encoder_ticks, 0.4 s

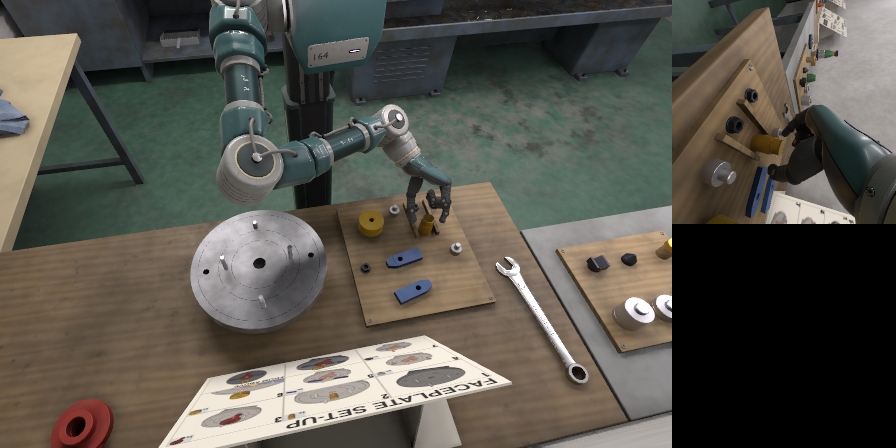R joints 71 13 -108 120 6 -79 34, 425 137 53, 68 -20 -71, 28 96 0, 34, tips 15 12 125, 15 77 126, 6 44 74, -10 40 66, -21 39 60. Torso joints 749. Base. Camera 839 -230 734, -55 19 -82, 30 95 2
2857,2195,816,3416,2117,1154,2435,34,15,12,125,15,77,126,6,44,74,-10,40,66,-21,39,60,749,0,0,2048

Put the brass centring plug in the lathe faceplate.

2838,2192,790,3390,2084,1172,2453,31,15,14,124,15,76,126,6,44,75,-10,40,67,-21,39,60,749,0,0,2048
